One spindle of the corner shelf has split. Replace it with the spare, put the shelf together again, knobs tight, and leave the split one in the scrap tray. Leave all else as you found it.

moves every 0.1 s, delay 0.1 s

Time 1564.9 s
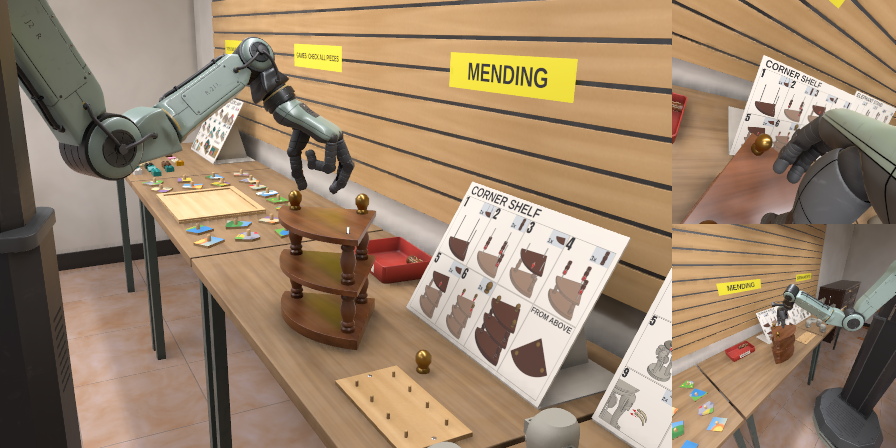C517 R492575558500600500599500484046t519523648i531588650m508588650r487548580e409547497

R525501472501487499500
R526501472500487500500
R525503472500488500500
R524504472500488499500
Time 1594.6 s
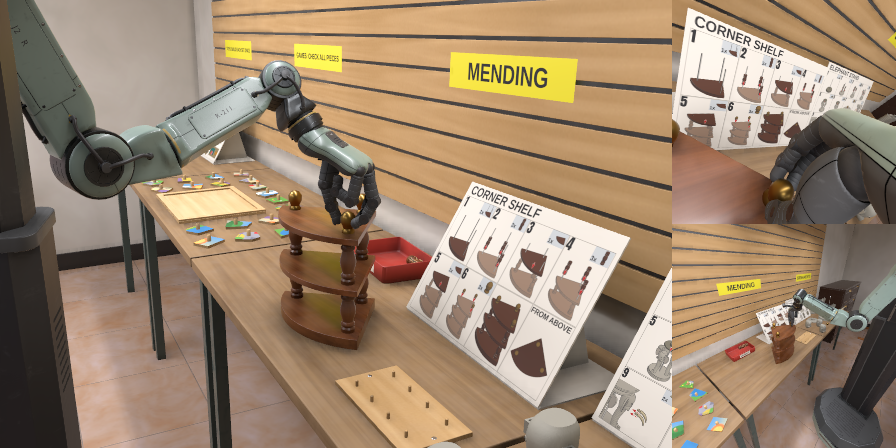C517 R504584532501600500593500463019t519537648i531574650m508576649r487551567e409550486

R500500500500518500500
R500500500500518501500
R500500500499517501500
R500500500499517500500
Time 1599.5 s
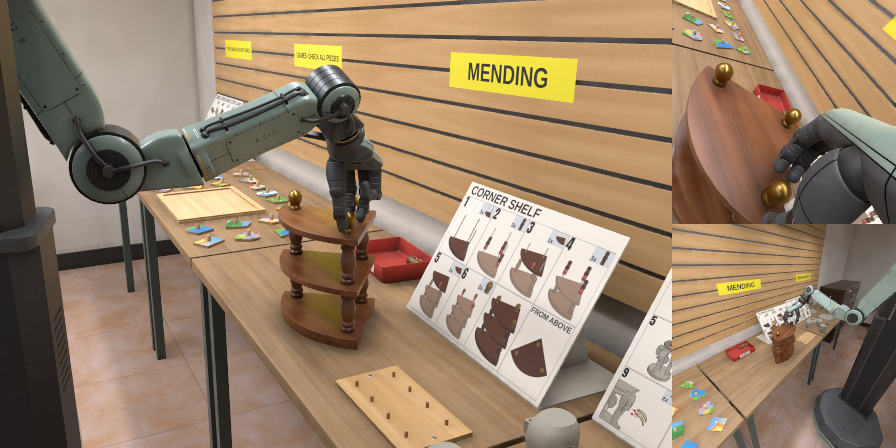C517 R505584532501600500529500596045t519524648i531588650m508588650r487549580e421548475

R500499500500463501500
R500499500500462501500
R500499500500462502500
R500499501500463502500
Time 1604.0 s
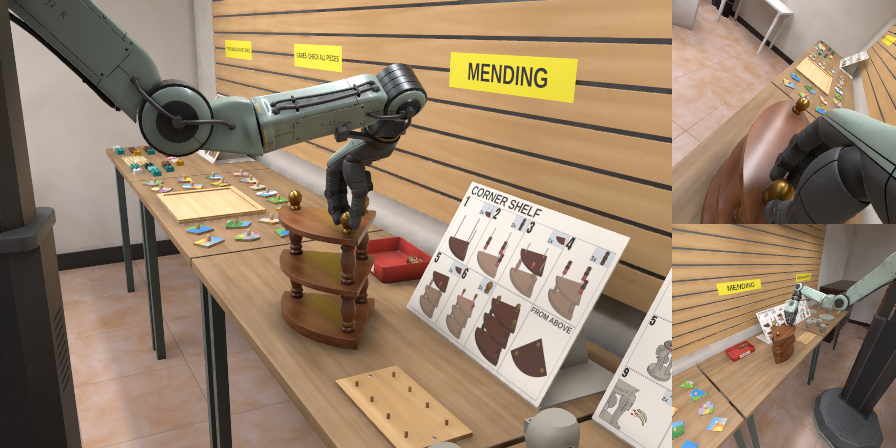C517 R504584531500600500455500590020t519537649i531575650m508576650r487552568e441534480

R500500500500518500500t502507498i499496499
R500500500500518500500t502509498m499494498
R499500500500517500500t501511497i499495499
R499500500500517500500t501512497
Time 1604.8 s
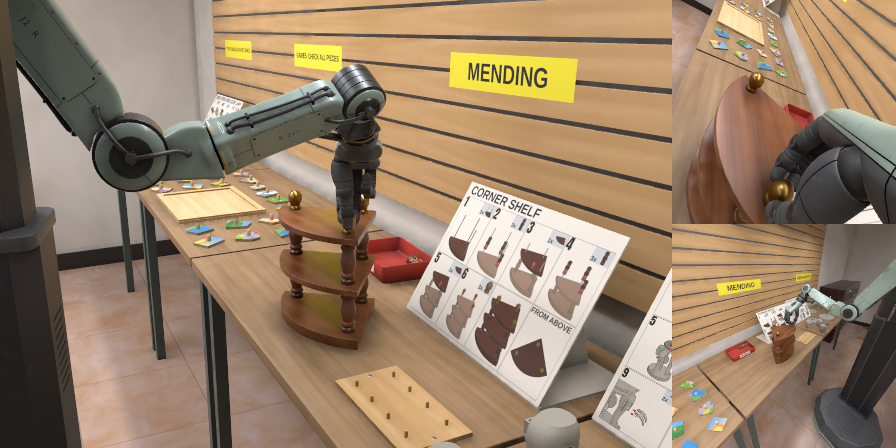C517 R504584531500600500510500600020t519536648i531575650m507575650r487552568e426545476

R500500500500518500500
R500500500500518500500
R499500500500518500500i499496499m500495498
R499500500500518499500t501508498
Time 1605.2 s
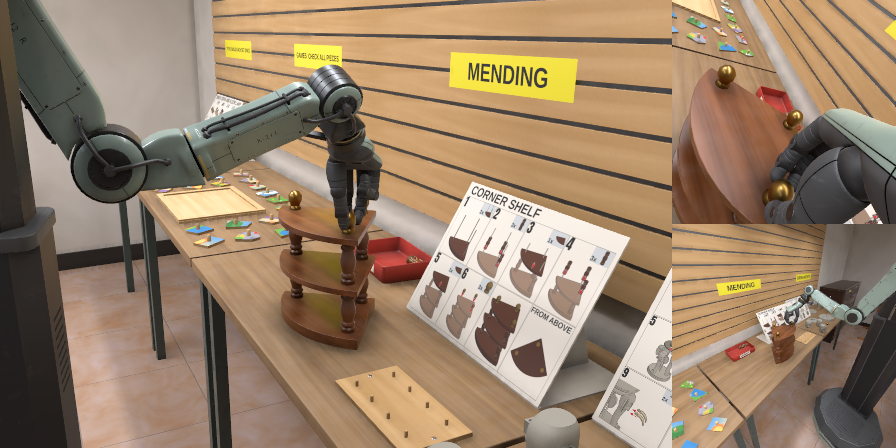C517 R504584532499600500537500593020t520536648i531575650m507575650r487552568e419549475

R499500500500517499500m500496498
R499500500500518500500
R499500500500518500500
R499500500499518500500
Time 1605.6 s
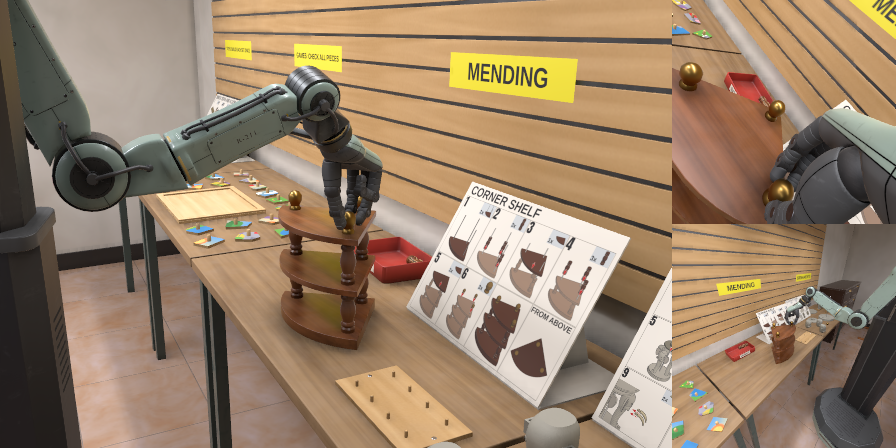C517 R504584532500600501562500579020t519536648i531575650m507575650r487552568e413551474

R500500500499518500500t502510498i499495498m500494498
R500500500500518500500
R500500500500518499500
R500500500500517499500t501510497
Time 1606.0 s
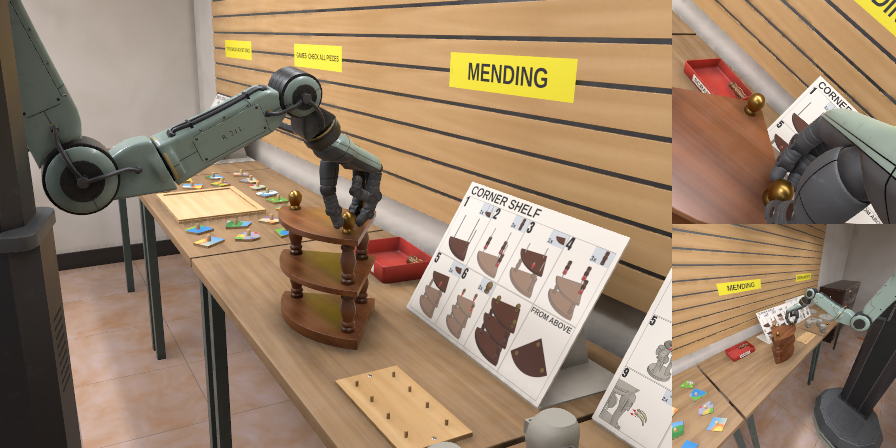C517 R504584532499600501581500558020t519536648i531575650m507575650r487552568e408553475

R500500501500517500500
R500500501499518500500
R500500501499518500500t501512497i499494499m500494498
R500500500500518500500t502514496i499493498m500493497
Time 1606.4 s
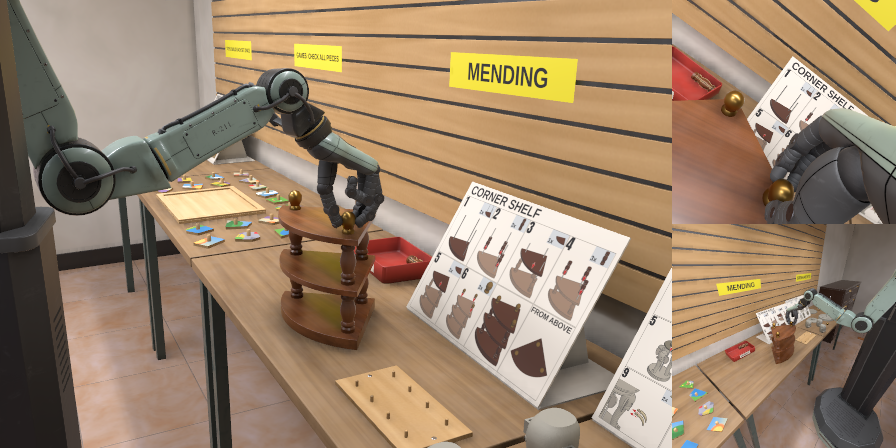C517 R504584532500600500594500534020t519536648i531575650m508575650r487552568e406553476

R500500500500518500500t502515496
R500500500500518500500t502514496
R500500501500518500500i499494498
R500500501499518500500
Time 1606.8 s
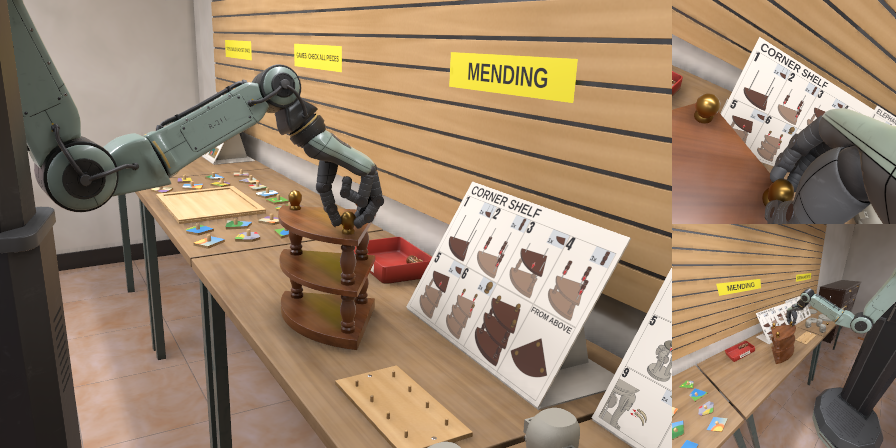C517 R504585532500600501600500506019t519536648i531574650m508575649r487552568e406553479

R500500500499518500500
R500500500500517500500
R500500500500517500500
R500500500499518500500
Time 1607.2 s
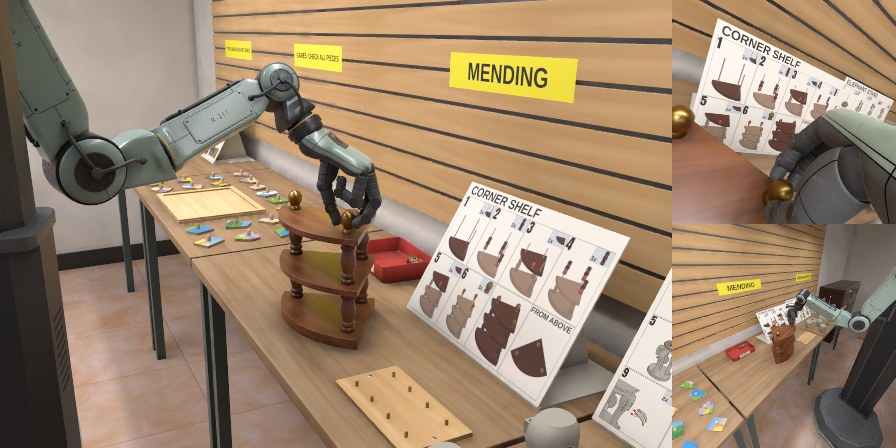C517 R504585532501600501598500478019t519537648i531575650m508575649r487552568e408551483

R501500500499518501500
R501500501500518501500
R501500500500518500500
R500500501500518500500t501515496i499493498m500493497
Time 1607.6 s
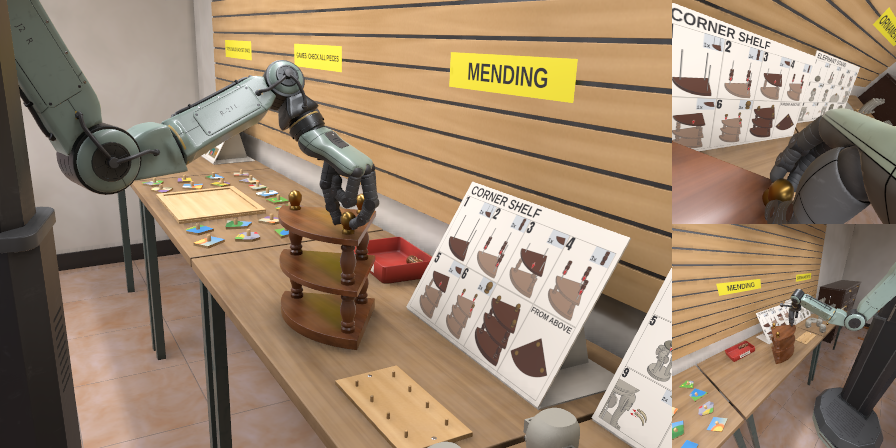C517 R504585532500600500588500452019t519537648i531574650m508575649r487552568e412548489

R500500501500518500500
R501500501500517500500
R501500500499518501500i498493498m500492497
R500500500500518501500
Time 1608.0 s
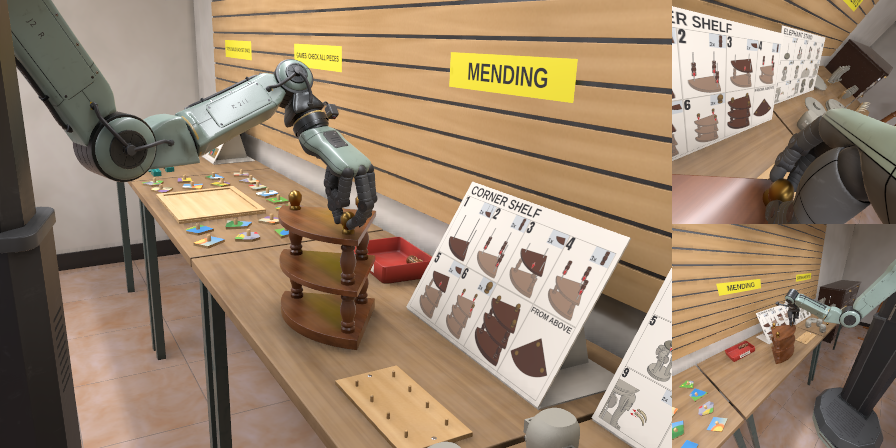C517 R505585532501600500571500430019t518537648i531574649m508575649r487552568e416545494

R500500500500518500500
R500499500500517500500
R500499500500514501500t503514496i499494498m500493497
R500500500500511501500
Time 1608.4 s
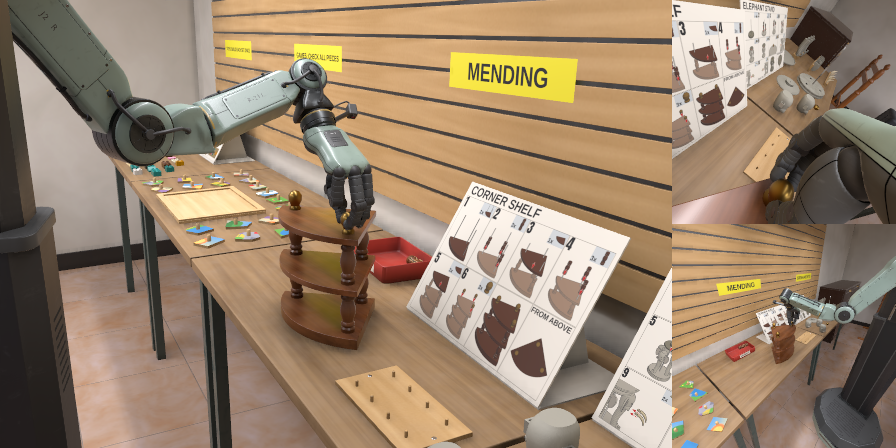C517 R505585532501600500549500413019t518537648i531574650m508575649r487552568e422540500

R500500500500506500500
R500499500500502500500
Rt502515496i499493498m500492497
hold
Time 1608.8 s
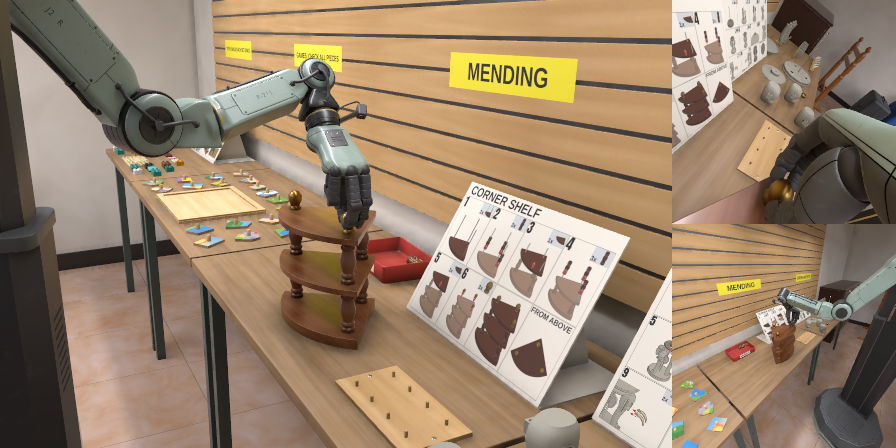C517 R505585532500600500539500408019t519537648i531575650m508575649r487552568e424538502

Rt502514496m500493497
Rt501506499i499497499m500497499
Rt500499500i500501500m499500500
Rm500501500
Rt500499500i500501500
Ri500501500m500501500
Rt500498500i500502500m500502500
Rt500494500i500506500m500507500r500499502
Rt500491500i500510500m501511500r500497507
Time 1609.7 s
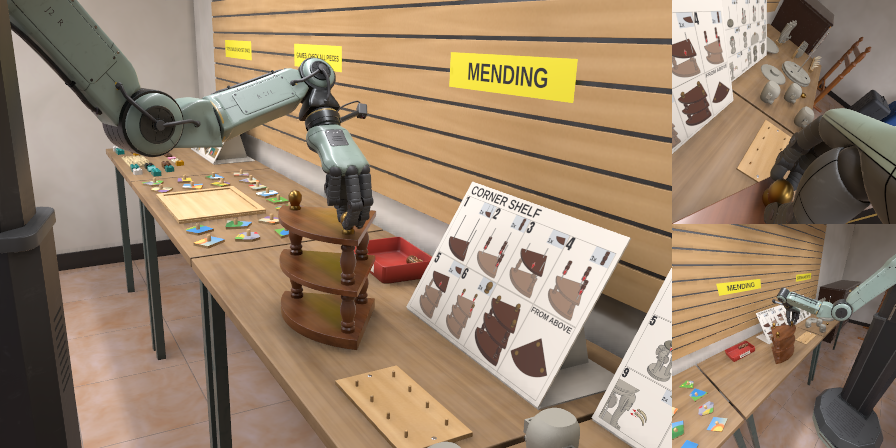C517 R505584532500600500539500408025t519533648i531577650m508578650r487552568e425538502

Rt500492500i500509500r500497508
Rm500505500r500498508
Rr500499505
hold
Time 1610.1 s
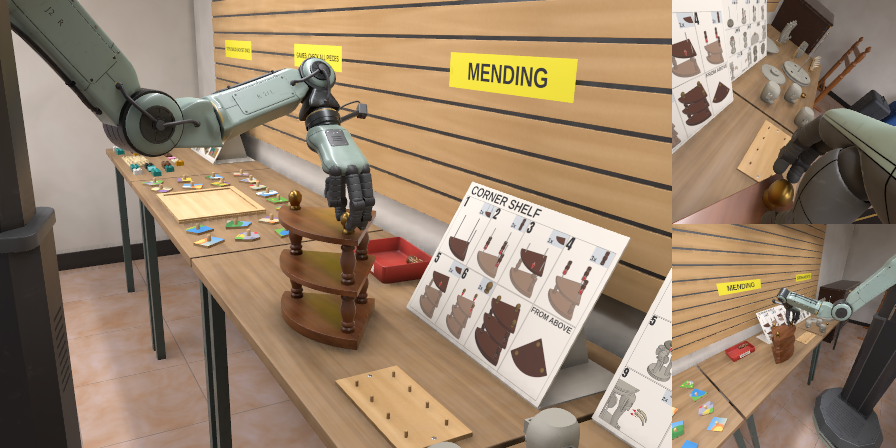C517 R505584532500600500539500408044t519525648i531587650m508588650r487549577e425537502

R500501499r500500502
R501501498
R501500499500494500500
R500500500500485500500
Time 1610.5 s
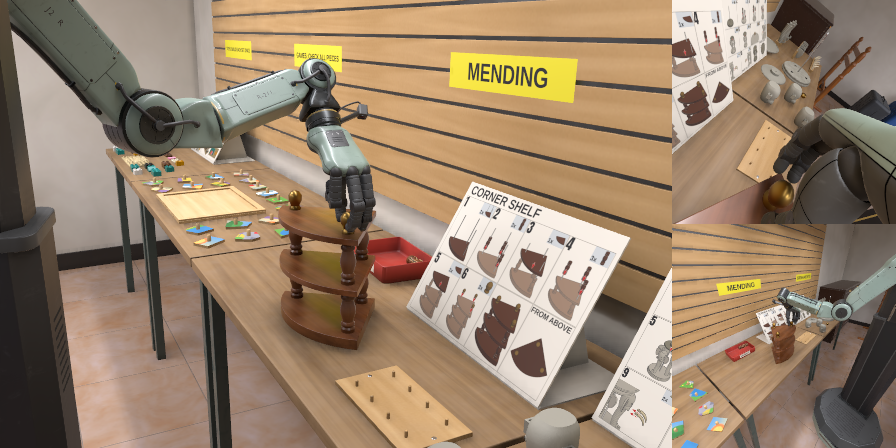C517 R505585532500600500541500409045t519524648i531587650m508588650r487548580e425538502

R499500499500475500500
R499500499500467500500
R499500499500464499500
R499500500500463499500
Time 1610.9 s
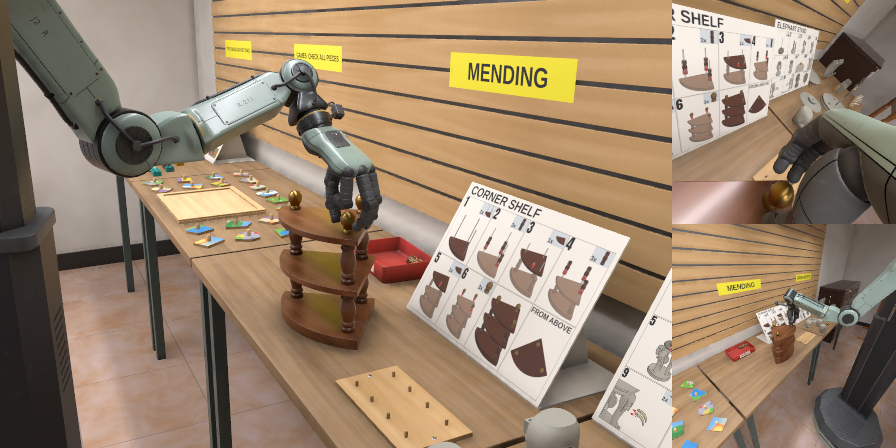C517 R505585532500600500574500433045t519524648i531587650m508588650r487548580e417544495

R500500500500462500500
R500500500501462500500
R500501499501464499500
R500500499501466499500
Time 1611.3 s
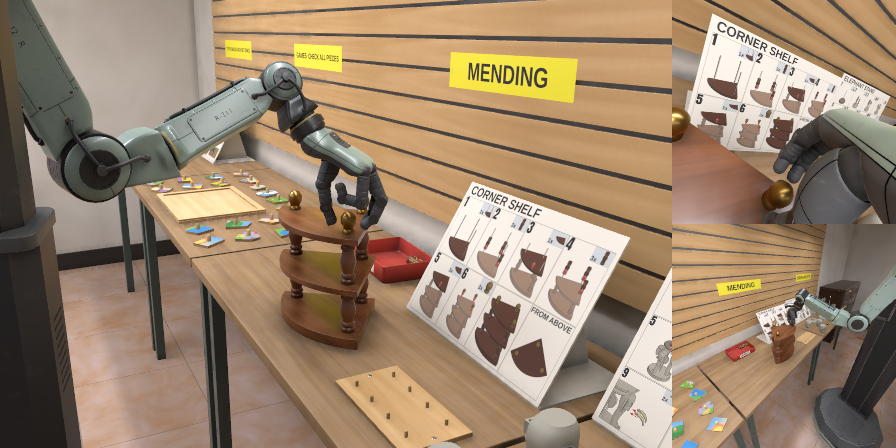C517 R505585532500600500599500485045t519524648i531587650m508588650r487548580e409551484

R500500500501466500500
R500500500501467500500
R500500500501468500500
R500500500501467500500
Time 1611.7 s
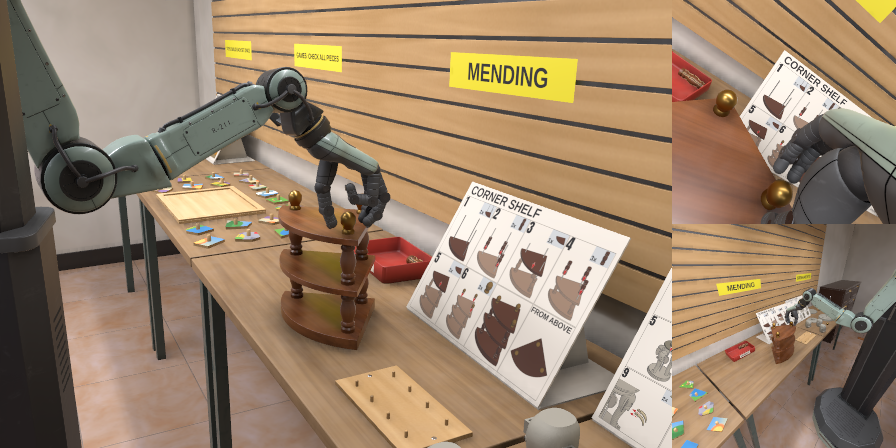C517 R505585532500600499593500536045t519524648i531587650m508588650r487549580e406553477

R501500500501467500500
R501500500501467501500
R500500500500466501500
R500500500500465501500
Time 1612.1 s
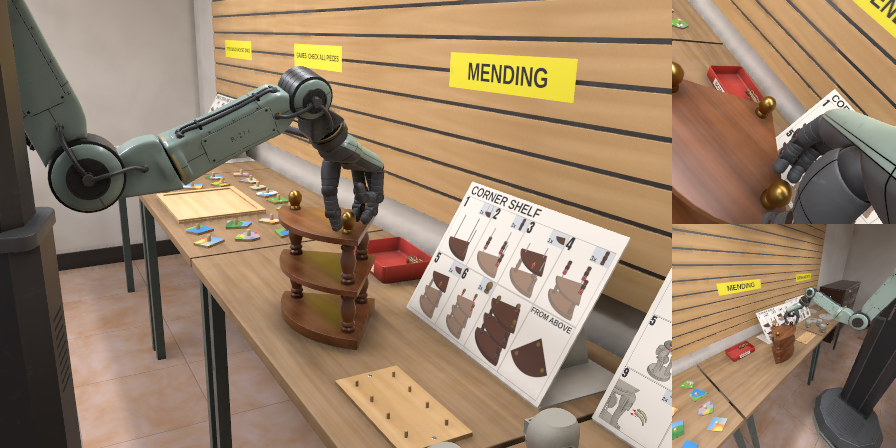C517 R505585532500600500563500578045t519524648i531587650m508588650r487549580e412552475

R500500500501464501500
R500499500501463501500
R500499500500462501500
R501500499500462501500
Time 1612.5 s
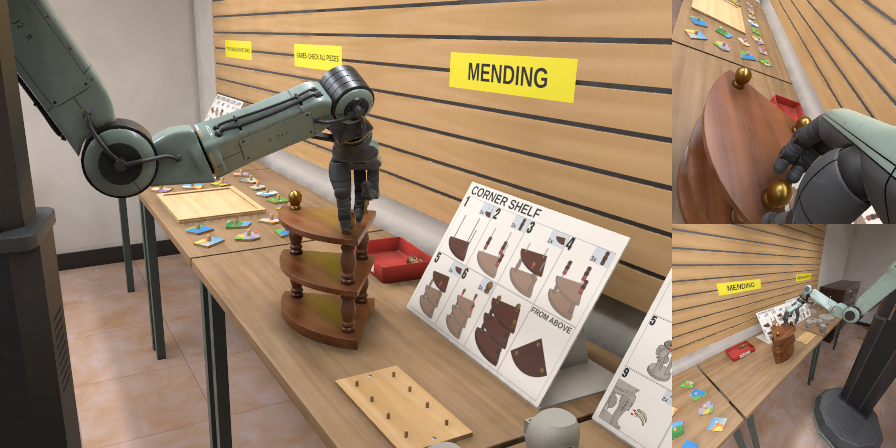C517 R505585532501600500512500599045t519524648i531587650m508588650r487549580e424547475

R501500500500462502500
R500499500500463502500
R499498500500463501500
R499499500500462501500
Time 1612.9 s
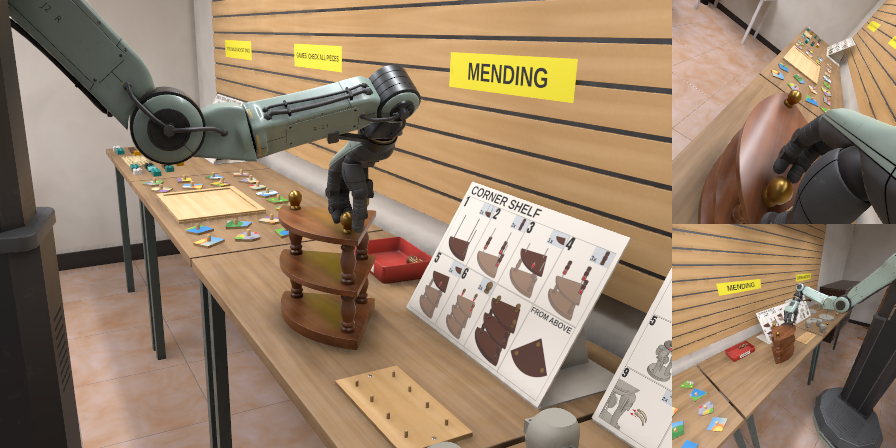C517 R505585531500600500455500589045t519524648i531587650m508588650r487549580e440536480

R499499501499462501500
R499499501499465500500
R500499501499468500500
R500499500499471500500
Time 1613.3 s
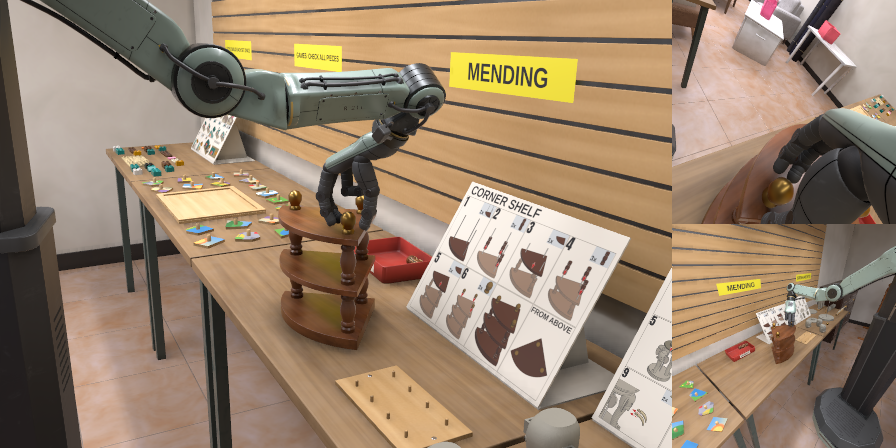C517 R505585532500600500414500552045t519524648i531587650m508588650r487549580e453521488

R499498500500476500500
R499498499500484500500
R499498500499493500500
R500499500
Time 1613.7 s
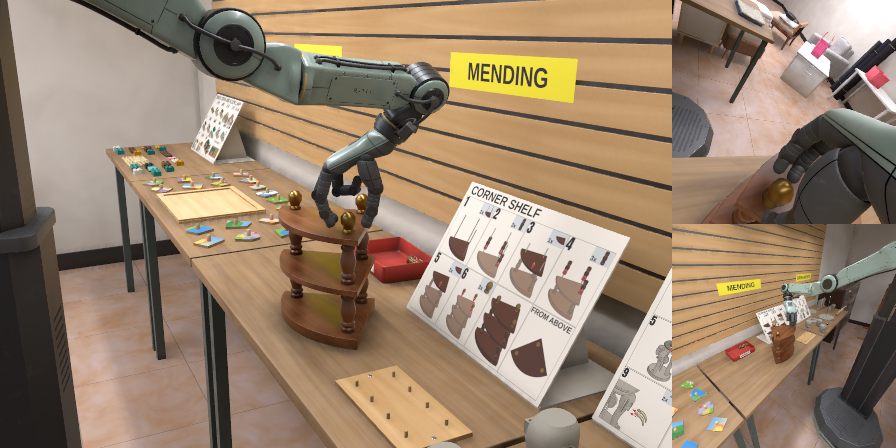C517 R505585532500600501403500523045t519524648i531587650m508588650r487549580e459509495

hold
hold
Rt501503500i499497500m500497500
Rt501506500i499494500m500494500
R499500499t500510500i500491500m500491500
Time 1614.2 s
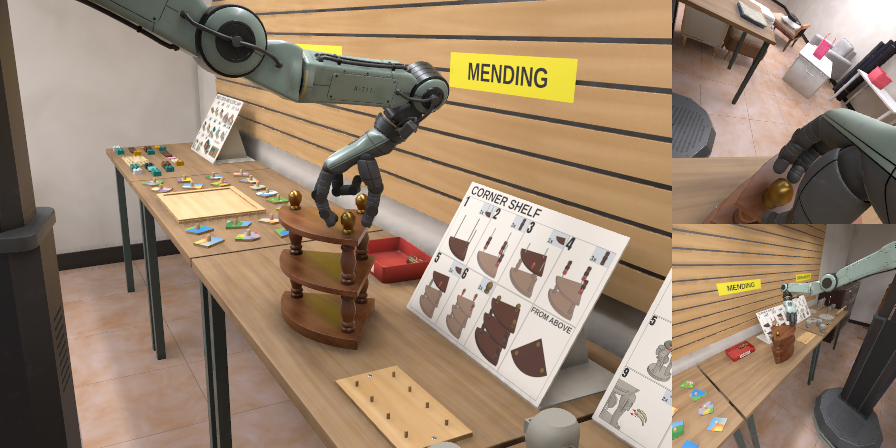C517 R505585532500600500403500523044t519525648i531587650m508588650r487549580e460507496

Rt500510500i500490500m500490500
Rt501510498i500496499m500495499r500500499
R500500500t500498500i500500501m501500500r499500500
Rt500497500i500498500m501500500
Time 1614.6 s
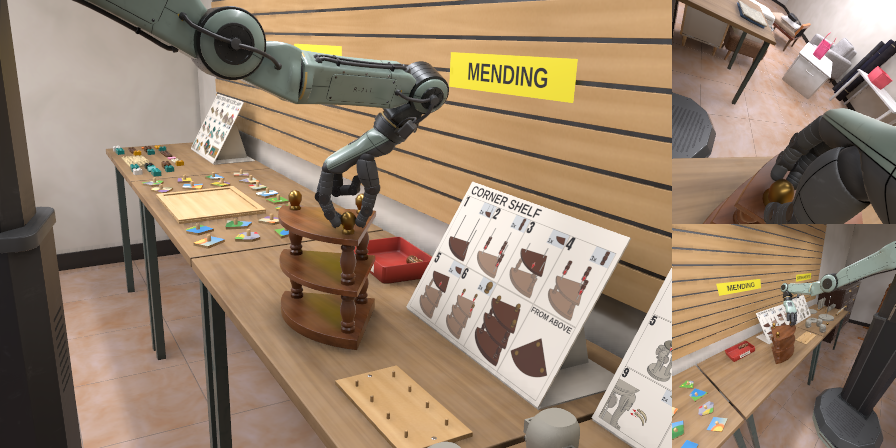C517 R505585531500600500403500523023t519535648i531577650m508577650r487549580e459508496

Rt501514496i499493498m500492497r500500499
Rt504534487i498483494m499483493r501500496
Rt506546479i497478491m498478490
Rt506542481i497480492m498480491r500500496
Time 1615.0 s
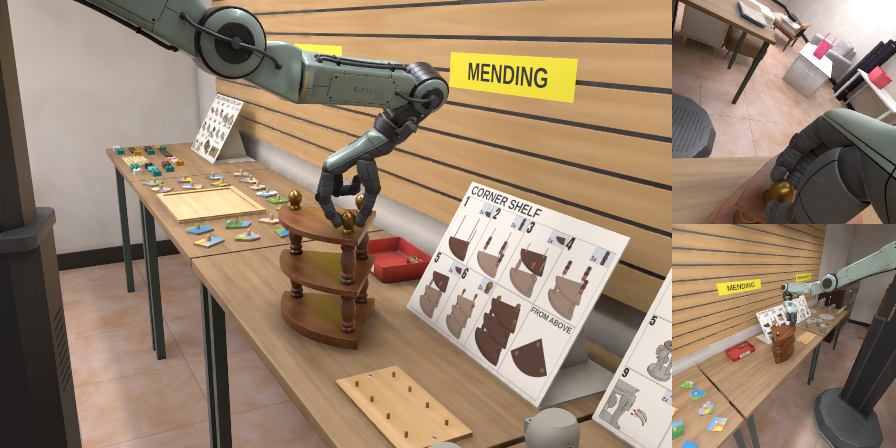C517 R505585531500600500403500523019t519537647i531574649m509576649r486549578e459508496

Rt505540482r500500497
Rt504535485i497483494m500483493r500500497
Rt503530488i497485495m501486494r500501497
Rt502525491i498489496m501489495r500501497
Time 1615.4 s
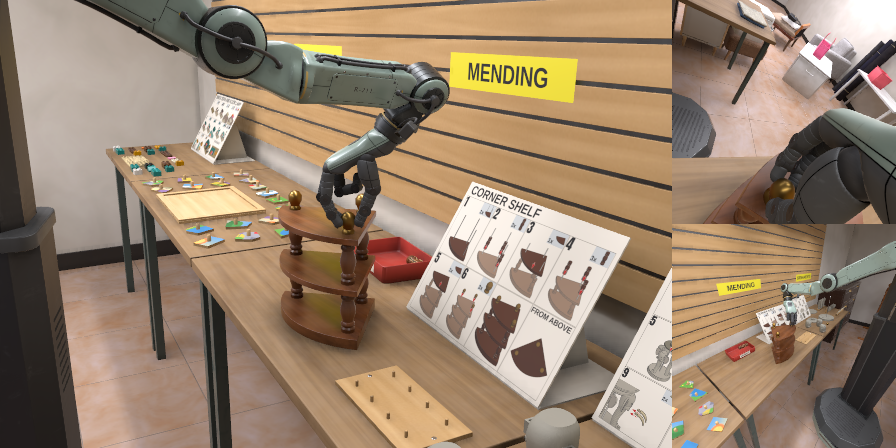C517 R505585531500600500403500523017t520538648i531574649m507575649r487549573e459508496

Rt501520493i498491497m500491496r500501497
Rt501516495i499492498m500492497r500501497
Rt500514496i499493498m500493498
Rr500501498
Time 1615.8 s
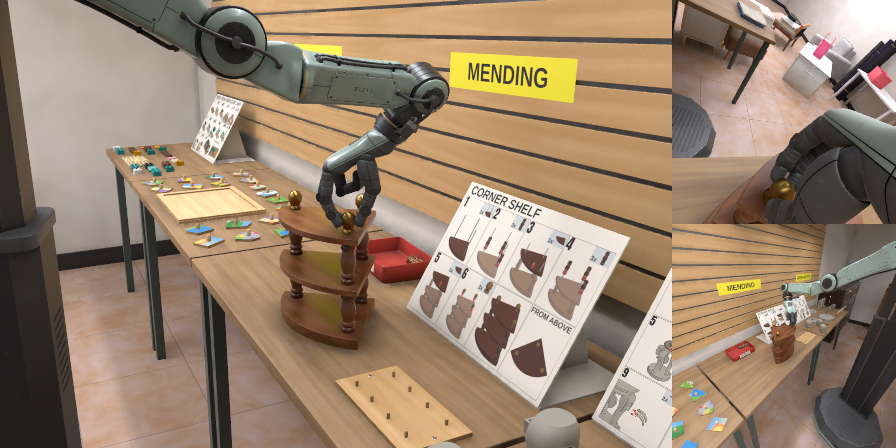C517 R505585531500600500403500523019t520538648i531575649m508575649r487550569e459508496

Rr500502499
Rt500516495m500493497
R500500500500501500500t501518495i498492498m500492497
R500500500500505500500t501519494i498491497
R500500500500510500500t501520494m500491497
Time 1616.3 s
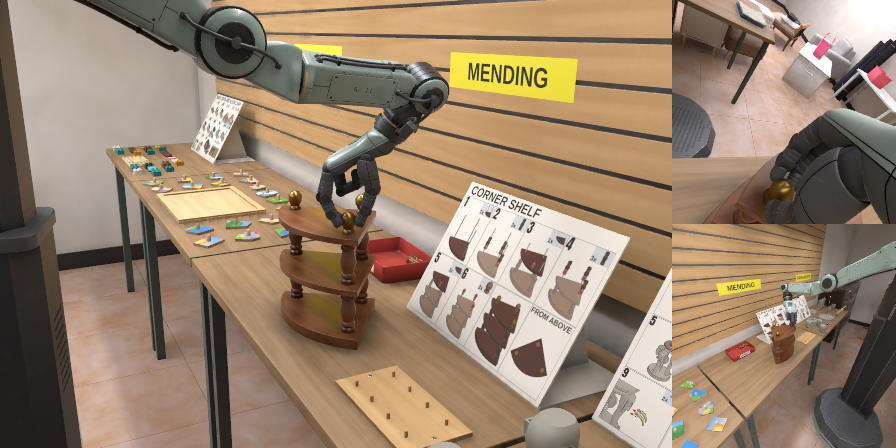C517 R505585531500600500403500523019t520537648i531575649m508575649r487552568e459508496

R499500500500515500500t501519494
R499500500500517500500
R500500500500518500500t501518494
R500500500500518500500
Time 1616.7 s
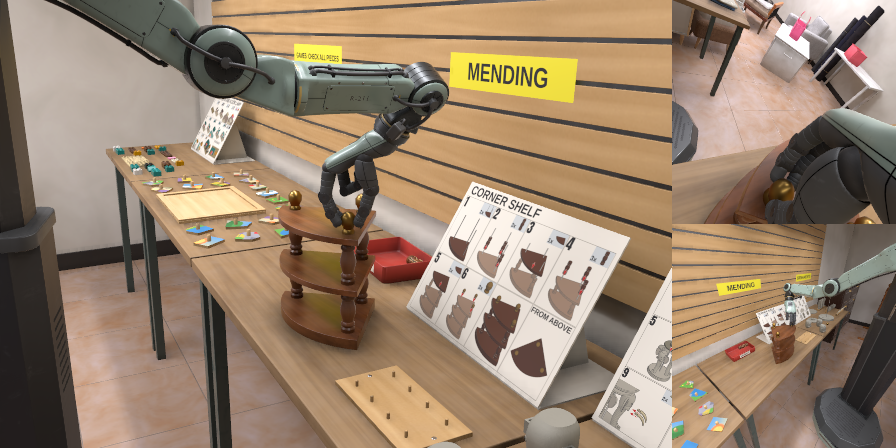C517 R505585531500600500410500543019t519537648i531574649m508575649r487552568e456515492

R500500499501518500500
R500500499501518500500
R500500500500518500500
R500500500500518500500
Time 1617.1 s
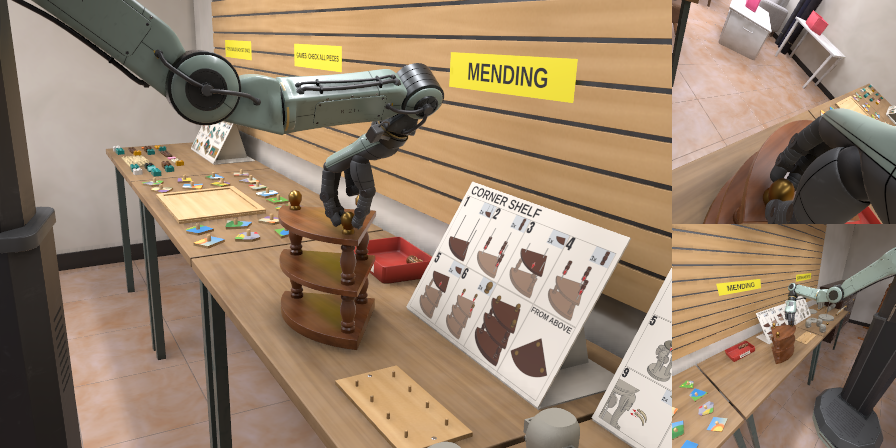C517 R505585531499600500425499566019t519537648i531574649m508576649r487552568e451524486

R500500500500518499500
R500500500500518499500
R500500500500518500500
R500500500500518500500
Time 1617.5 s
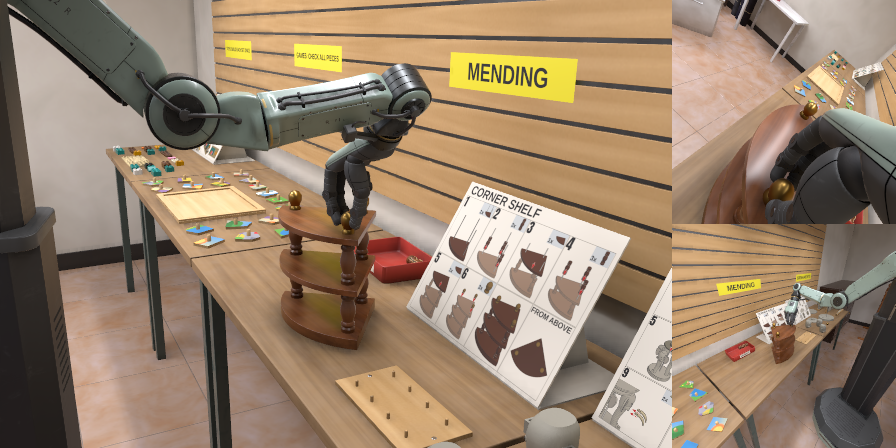C517 R504585531500600500447500585019t519537648i531574649m508575649r487552568e444532482

R500500500500518500500
R500500499500518500500
R500500499500518500500
R500500500500518500500
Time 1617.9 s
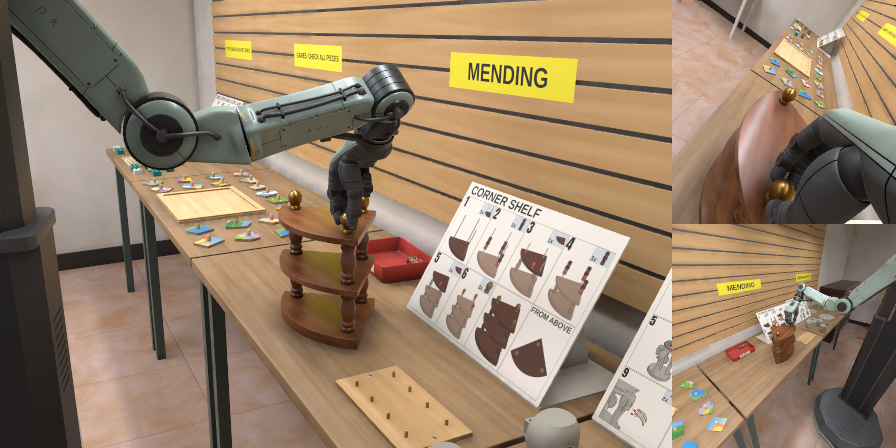C517 R504585531499600500473500596019t519537648i531575649m508576650r487552568e437538478

R500500500500518500500
R500500500500517499500
R500500500500517499500
R500500500500518500500
